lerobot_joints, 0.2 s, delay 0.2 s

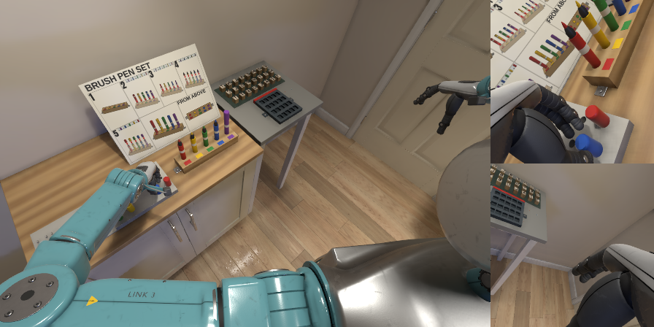R joints 70 49 -26 116 59 -110 39, 484 -296 302, 0 0 -100, 100 0 0, 96, tips 15 -12 123, 21 106 124, 4 106 125. L joints 5 96 -24 101 73 -29 27, 441 523 66, 0 1 -100, -100 -8 0, 27, tips 15 -26 124, 24 -68 125, 6 -68 125. Torso joints 339. Base. Camera 53 309 742, 56 -11 -82, -10 -99 6
{"right_j1.pos": 69.8, "right_j2.pos": 49.4, "right_j3.pos": -26.3, "right_j4.pos": 116.2, "right_j5.pos": 59.5, "right_j6.pos": -110.4, "right_j7.pos": 39.3, "right_grip.pos": 100, "right_thumb_x.pos": 15.0, "right_thumb_y.pos": -11.9, "right_thumb_z.pos": 123.1, "right_index_x.pos": 21.2, "right_index_y.pos": 105.6, "right_index_z.pos": 124.3, "right_middle_x.pos": 4.0, "right_middle_y.pos": 106.2, "right_middle_z.pos": 125.3, "left_j1.pos": 4.5, "left_j2.pos": 96.0, "left_j3.pos": -24.2, "left_j4.pos": 101.0, "left_j5.pos": 73.2, "left_j6.pos": -28.7, "left_j7.pos": 26.9, "left_grip.pos": 28, "left_thumb_x.pos": 14.9, "left_thumb_y.pos": -26.2, "left_thumb_z.pos": 124.0, "left_index_x.pos": 24.1, "left_index_y.pos": -67.5, "left_index_z.pos": 125.4, "left_middle_x.pos": 6.4, "left_middle_y.pos": -68.0, "left_middle_z.pos": 125.3, "t1.pos": 339.4, "forward.pos": 0.0, "left.pos": 0.0, "turn_left.pos": 0.0}

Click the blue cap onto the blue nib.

{"right_j1.pos": 69.8, "right_j2.pos": 49.4, "right_j3.pos": -26.3, "right_j4.pos": 116.2, "right_j5.pos": 59.5, "right_j6.pos": -110.4, "right_j7.pos": 39.3, "right_grip.pos": 100, "right_thumb_x.pos": 15.0, "right_thumb_y.pos": -11.9, "right_thumb_z.pos": 123.1, "right_index_x.pos": 21.2, "right_index_y.pos": 105.6, "right_index_z.pos": 124.3, "right_middle_x.pos": 4.0, "right_middle_y.pos": 106.1, "right_middle_z.pos": 125.3, "left_j1.pos": 4.1, "left_j2.pos": 93.2, "left_j3.pos": -23.9, "left_j4.pos": 100.0, "left_j5.pos": 70.5, "left_j6.pos": -29.1, "left_j7.pos": 27.0, "left_grip.pos": 15, "left_thumb_x.pos": 15.0, "left_thumb_y.pos": -31.9, "left_thumb_z.pos": 124.0, "left_index_x.pos": 24.1, "left_index_y.pos": -60.0, "left_index_z.pos": 125.4, "left_middle_x.pos": 6.4, "left_middle_y.pos": -60.5, "left_middle_z.pos": 125.3, "t1.pos": 339.4, "forward.pos": 0.1, "left.pos": -0.1, "turn_left.pos": 0.0}
